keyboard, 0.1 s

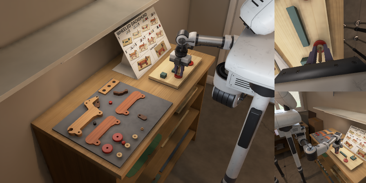R 225 904 1249, 0 100 0, 84 0 -55, 23. Base. Camera 956, -1 64 77, 100 1 0

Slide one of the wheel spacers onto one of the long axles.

> f1 x10
